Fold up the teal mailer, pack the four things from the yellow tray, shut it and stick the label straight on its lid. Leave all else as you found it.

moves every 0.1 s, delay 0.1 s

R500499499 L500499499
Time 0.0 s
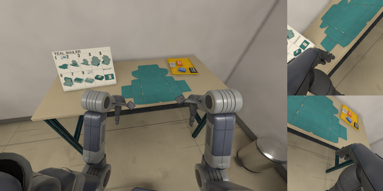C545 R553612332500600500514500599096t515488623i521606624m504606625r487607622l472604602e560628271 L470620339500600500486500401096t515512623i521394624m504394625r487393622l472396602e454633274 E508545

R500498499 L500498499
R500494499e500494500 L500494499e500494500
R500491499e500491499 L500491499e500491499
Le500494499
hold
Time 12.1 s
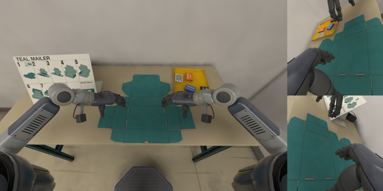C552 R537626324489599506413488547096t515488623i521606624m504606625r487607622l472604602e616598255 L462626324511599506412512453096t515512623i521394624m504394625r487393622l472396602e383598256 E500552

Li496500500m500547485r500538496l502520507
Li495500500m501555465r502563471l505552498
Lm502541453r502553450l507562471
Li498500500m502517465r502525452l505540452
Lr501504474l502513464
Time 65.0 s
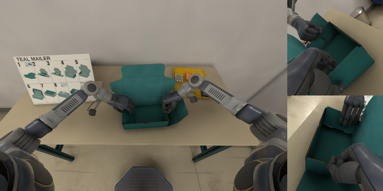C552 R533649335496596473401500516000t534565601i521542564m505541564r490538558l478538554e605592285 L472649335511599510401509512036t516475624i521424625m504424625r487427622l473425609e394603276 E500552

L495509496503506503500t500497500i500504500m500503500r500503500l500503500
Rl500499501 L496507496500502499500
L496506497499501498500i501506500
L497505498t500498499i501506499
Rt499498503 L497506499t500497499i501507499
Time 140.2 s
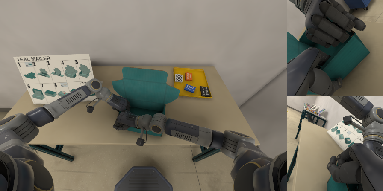C552 R465649313447585501423451541000t534565602i520541563m506540564r490538559l478538554e586616280 L468655338510599511407506535010t516465622i522439626m504441625r487443622l472443609e394594286 E500552

R501502499i500500501 Lt500499500
R502494498i501500500
R505483497m500500498 Lt499503501i499503499r500502499l500499500
R511475496499500499500m500500501 Lt499498500i499505498m500501499l500501500
R525472495497501495500m500501504 Lt500494499i499507498m500502499r500502499
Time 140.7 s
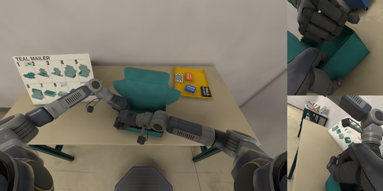C552 R467644311450587499421455542000t535565602i521542564m506539560r490538559l478538554e588615279 L469655337510599511407506535010t516465623i521440625m504441625r487444622l472443609e394594284 E500552

R539472494495502491500 Ll500501500
R549477494493502487500 Lm500502500r500501500
R555483495492502484500m500501501 Lt500497499r500502500l500501500
R558487498490500485500 Lt500499500i500503500
R559491502489498486500 Lt499500500m500500501
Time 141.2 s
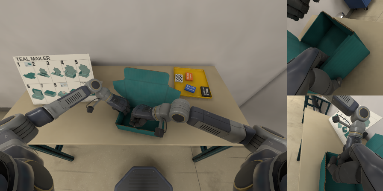C552 R492632309469595490415478548000t535565602i521542564m506540564r490538559l478538554e602604278 L468655337510599511407506535006t516464623i521442625m504443624r487446622l472444609e394594284 E500552

R559496509487494489500 Lt500501501i500501500
R557500515486490493500 Lm500499500
R548501515487490497500 Lt500501500m500499500
R537500512490491498500 Lt500499500i500502500m500501500r500502500l500502500
R520500507494495499500
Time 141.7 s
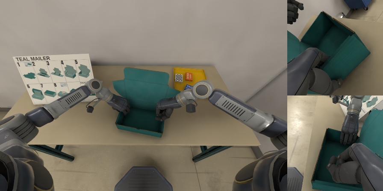C552 R522631314486593465408500539000t535565602i521542564m506540564r490538559l478538554e613589274 L468655337510599511407506535009t516466624i521442625m504442625r487447622l472445609e394594284 E500552

R506500502e500495504 Lt500499500i500501500
hold
hold
Lt499500500
hold
R507497498503501499500 Lt499500500
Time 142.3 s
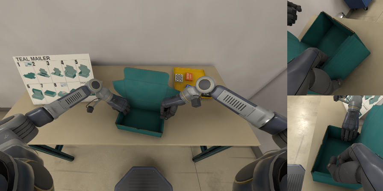C552 R526631315487591462407502536000t535565602i521542564m506540564r490538559l478538554e614587275 L468655337510599511407506535008t515466624i521443626m504444625r487447622l472447609e394594284 E500552

R521493498507503499500 Lt501500500i500499500r500499500
R535490497511506498500 L500494498t501501500i500498500m500498500r500498500l500498500
R547487496515509498500e519494445 L500484496t500503500i500497500m500497500r500497500l500497500
R553485496517510498500e515495436 L499473494t500504500i500496500m500495500r500496500l500495500
R554485496517509497500e507499437 L499465492t500508500i500491500m500490500r500489500l499489500e491483500
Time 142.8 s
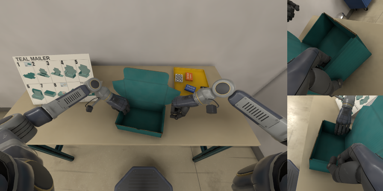C552 R540626315487597479411498545000t535565602i521542564m506540564r490538559l478538554e621586257 L468652336510599511407506535011t516468624i521441626m504442625r487446622l472445609e393593284 E500552

R548487497515508497500e499502445 L496461491500498500500t500510500i500488500m500487500r500486500l500483500e488481497
R539489497512507498500e495503456 L491460490499495499500t500507500e485483490
R525493498508505498500 L482466486498487498500i500496500m500495500r500492500l501491500e480487476
R510497499 L470477481496477498500t500508500i500492500m500492500r500489500l501490500
L462483479495471497500t500506500i500494500m500494500r500491500l501493500
